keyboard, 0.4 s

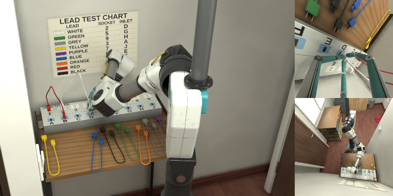R -242 1214 1708, -59 79 -18, -75 -61 -24, 11, tips 0 -6 196, 14 7 199, -13 7 199. Base. Camera 2116, 2 56 83, 100 -3 0

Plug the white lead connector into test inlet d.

> w1 i1 e1 l1 x2 middle 0 1 -1
